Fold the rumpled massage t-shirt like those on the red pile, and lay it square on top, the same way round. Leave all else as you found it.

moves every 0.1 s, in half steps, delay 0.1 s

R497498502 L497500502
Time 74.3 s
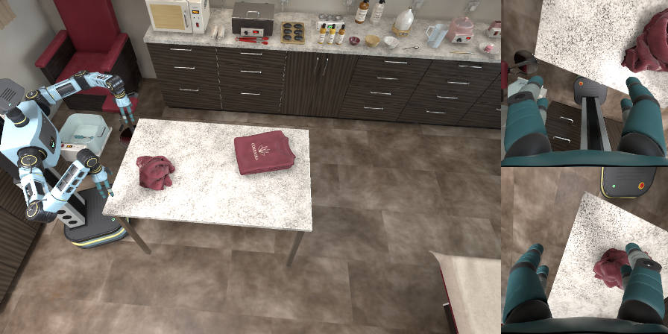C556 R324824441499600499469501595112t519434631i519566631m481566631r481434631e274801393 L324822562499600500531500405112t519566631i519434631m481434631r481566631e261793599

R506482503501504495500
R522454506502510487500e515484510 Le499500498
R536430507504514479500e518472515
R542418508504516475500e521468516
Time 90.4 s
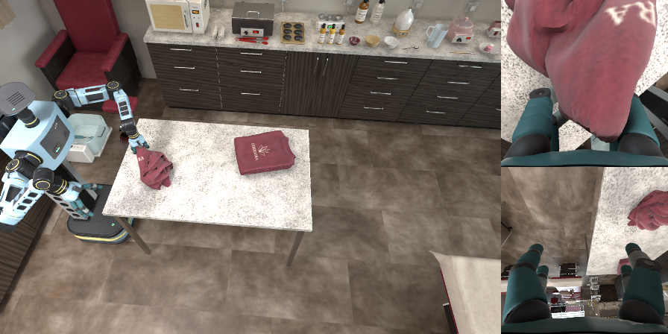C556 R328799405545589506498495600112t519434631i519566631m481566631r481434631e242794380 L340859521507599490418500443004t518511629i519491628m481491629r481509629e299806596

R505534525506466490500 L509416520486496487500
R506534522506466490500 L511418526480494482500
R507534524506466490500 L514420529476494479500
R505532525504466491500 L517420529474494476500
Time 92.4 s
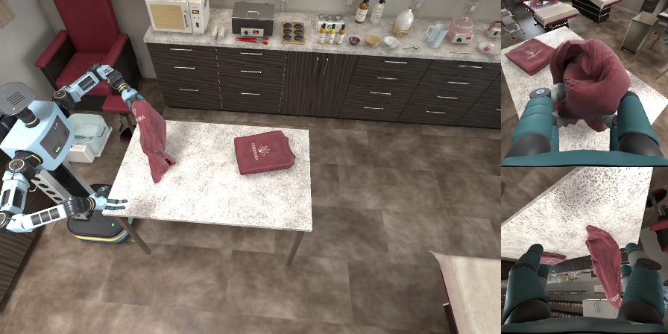C556 R335828425534572561415496552112t519434631i519566631m481566631r481434631e242802380 L356794542564551443432503427004t518511629i519490629m481491629r481509629e272799625

R510534524506468490500 L514422529472494475500
R509532523504468491500e537512511 L514428529474494476500i500526484
R506522518503478494500e530502508 L510450522481496483500
Re515502505 L503472512
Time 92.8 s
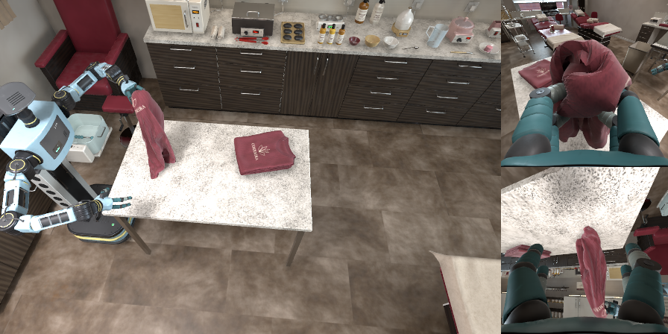C556 R337834429525568568406499535112t519434631i519566631m481566631r481434631e248805381 L359780546572533439435501424004t518511629i519490629m481491629r481509628e268798627

hold
hold
R497498499 L497498499
hold
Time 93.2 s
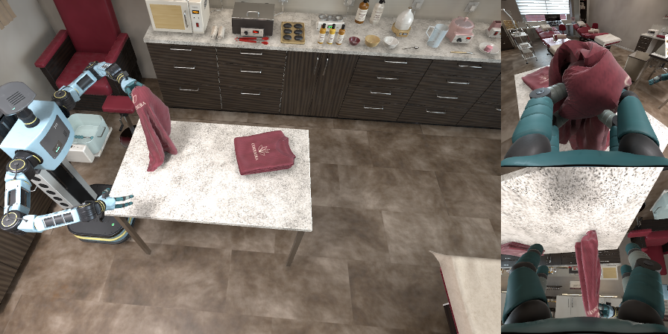C556 R337835430523568570405500530112t519434631i519566631m481566631r481434631e249805382 L359777548574527439436500423004t518511629i519490629m481491629r481509628e266798627

hold
hold
R498498497 L497500499
hold
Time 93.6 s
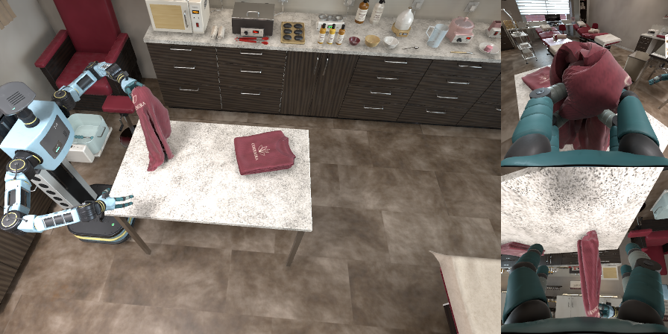C556 R337835430523568570405500530112t519434631i519566631m481566631r481434631e249805382 L359777548574527438436500423004t518511629i519490629m481491629r481509628e267798627

hold
hold
hold
L496496500
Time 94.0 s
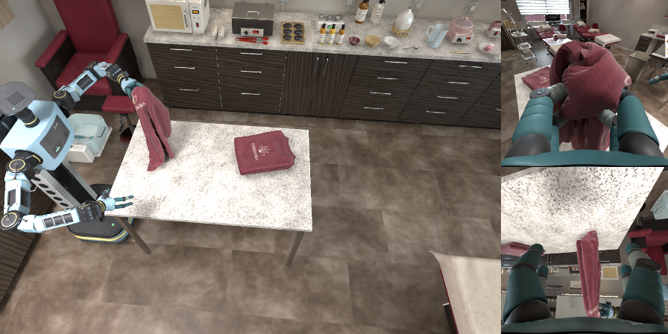C556 R337835430523568570405500530112t519434631i519566631m481566631r481434631e249805382 L359777547574527438436500423004t518511629i519490629m481491629r481509628e267798627

R497492502 L496490500
R498484501e503484501 L497482499e502486499
R498472501e503470501 L498472501e502474499
R497462499e503458501 L498462501e500462500
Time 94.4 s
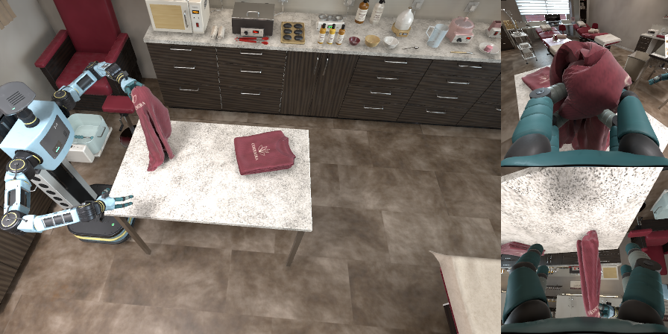C556 R337834430523568570405500530112t519434631i519566631m481566631r481434631e249803382 L359775547574527438436500423004t518511629i519490629m481491629r481509628e267796627

R496452500e503454501 L497450502e502456499
R496440500e505452501 L497440502e505452497
R498442501e505454501 L496442500e506454499
R498446501e505452501 L497446499e503452498
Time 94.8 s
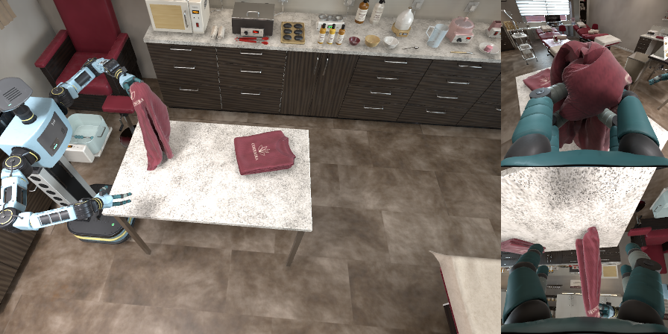C556 R337825430523568570405501530112t519434631i519566631m481566631r481434631e249795382 L359767548574527438436500423004t518511629i519490629m481491629r481509628e267789627

R498450501e505452501 L498450501e502452499
R498452501e504454502 L498452501e502454499
R497450499e504452502 L497450502e502454499
R497448502e504448502 L496448500e502448499
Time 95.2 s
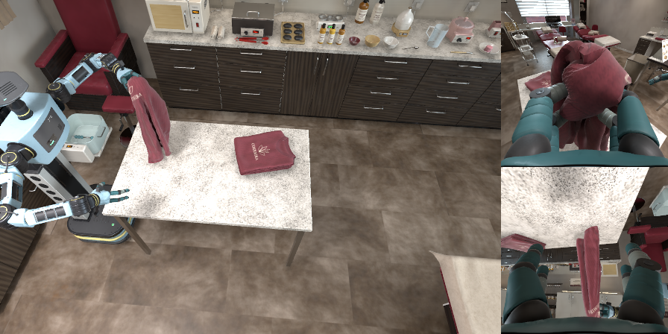C556 R337818430523568570405500530112t519434631i519566631m481566631r481434631e249789382 L359760547574527438436500423004t518511629i519490629m481491629r481509628e267783627

R498444501e503444501 L496444500e502444499
R498442501e504444502 L498442501e502444499
R497442499e504444502 L498440501e503444498
R496440500e503444501 L498440501e503442498
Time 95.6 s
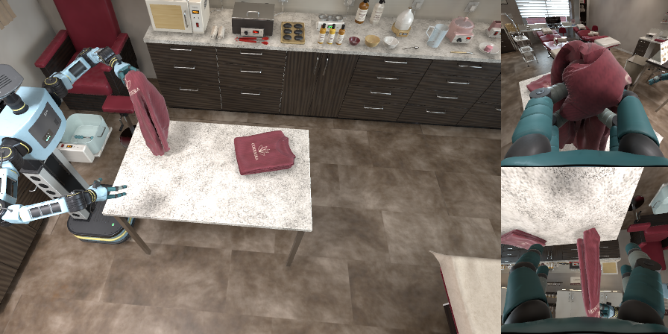C556 R337808430523568570405501530112t519434631i519566631m481566631r481434631e249777382 L359750547574527438436500423004t518511629i519490629m481491629r481509628e267772627

R496444500e503444501 L496442500e502444499
R497442499e503444501 L496442500e502444499
R498446501e505446501 L496444500e502446499
R498446501e505448501 L498446501e502448499
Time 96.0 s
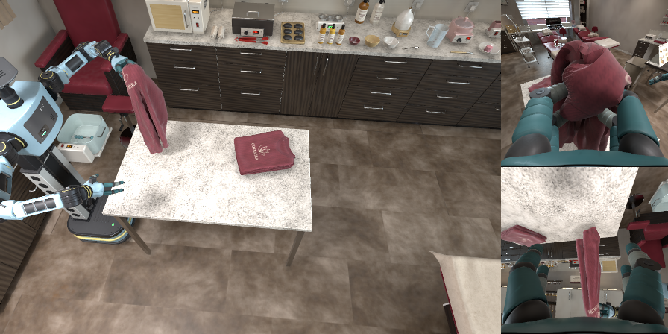C556 R337798430523568570405500530112t519434631i519566631m481566631r481434631e249768382 L359740547574527438436500423004t518511629i519490629m481491629r481509628e267762627

R498450501e505452501 L498450501e502452499
R498454501e504456502 L498454501e502456499
R496452500e503454501 L496452500e502454499
R496452500e503452501 L496450500e502452499
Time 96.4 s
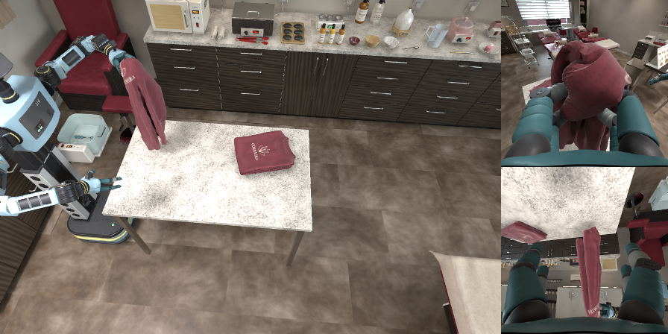C556 R338791430523568570405500530112t519434631i519566631m481566631r481434631e249762382 L360733547574527438436500423004t518511629i519490629m481491629r481509628e267756627

R496448500e503452501 L496448500e502452499
R497454502e505456501 L496454500e502456499
R498456501e505458501 L497458502e502458499
R498460501e505460501 L498460501e501460502
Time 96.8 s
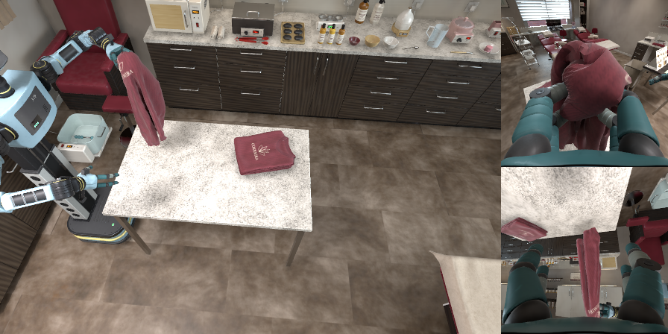C556 R337782430523568570405500530112t519434631i519566631m481566631r481434631e249752382 L359724547574527438436500423004t518511629i519490629m481491629r481509628e267746627

R498454501e504454502 L498452501e502454499
R496448500e504448502 L497446499e502448499
R496442500e503444501 L496442500e502444499
R496446500e504446502 L496446500e500446500
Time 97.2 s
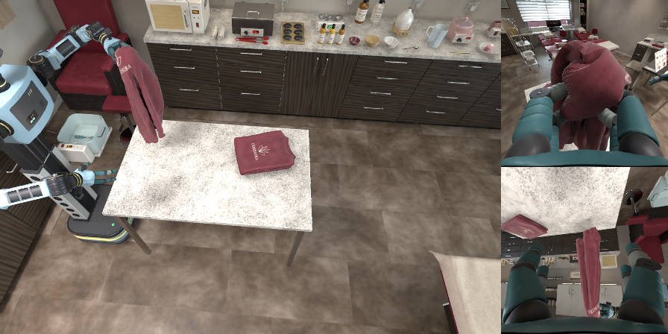C556 R337775430523568570405500530112t519434631i519566631m481566631r481434631e249744382 L360717547574527438436500423004t518511629i519490629m481491629r481509628e267738627

R497454499e504446502 L497452502e498446501
R498464501e505456501 L497464502e498456501
R498476501e505470501 L497474502e498470501
R498486501
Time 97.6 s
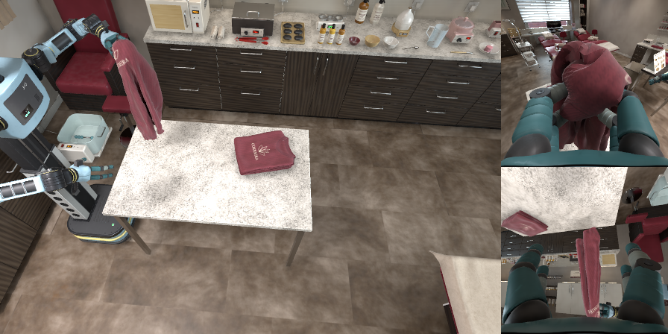C556 R337768430523568570405500530112t519434631i519566631m481566631r481434631e249737382 L359710547574527439436500423004t518511629i519490629m481491629r481509628e267731627

hold
L497496499
hold
hold
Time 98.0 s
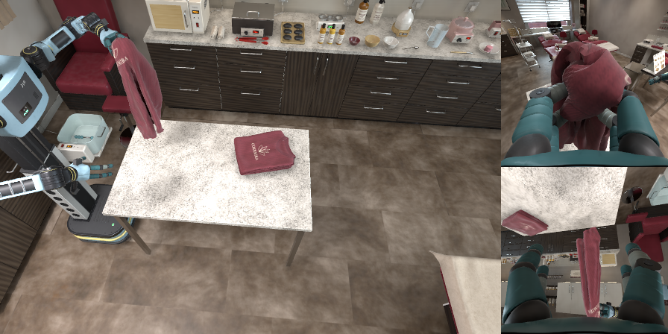C556 R338767430523568570405500530112t519434631i519566631m481566631r481434631e249736382 L359708547574527438436500423004t518511629i519490629m481491629r481509628e267730627

hold
hold
hold
hold
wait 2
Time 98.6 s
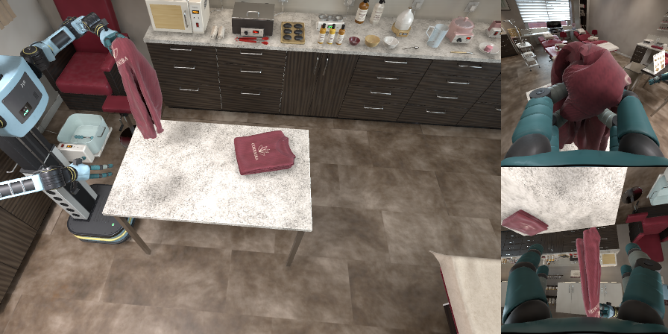C556 R338766430523568570405500530112t519434631i519566631m481566631r481434631e249736382 L359708547574527438436500423004t518511629i519490629m481491629r481509628e267730627

hold
R492526530503504498500t500501500i500499500m500499500r500501500
R487554561507512496500t500504501i500495502m500495502r500505502
R485576585510516494500t500501500i500499500m500499500r500501500
R482580593512518493500t500504501i500494502m500494502r500506502
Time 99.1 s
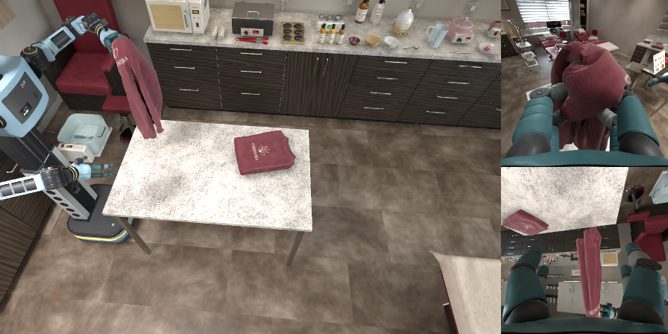C556 R337772436526566571406501534112t519436632i519564632m481564632r481436632e247737381 L360708547574527438436500423004t518511629i519490629m481491629r481509628e267730627

R484580595512520493500t500501499i500500499m500500499r500500499
R482582593512520493500t500504501i500495501m500495501r500505501
R484582592512520493500t500500499i500500499m500500499r500500499
R485582590512520493500t500504501i500495501m500495501r500505501
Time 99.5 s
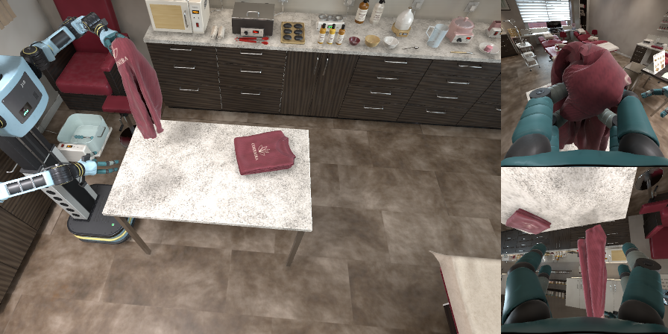C556 R335786451536560571410502544106t519439632i519561632m481561632r481439632e246741381 L359708547574527438436500423004t518511629i519490629m481491629r481509628e267730627

R486582591512520493500t500500499i500501499m500501499r500500499
R484582592512520493500t500503501i500496501m500496501r500504501
R487574589512518493500t500499500i500501499m500501499r500499499e542528520
R488562583510516494500t500503501i500496501m500496501r500504501e548522523
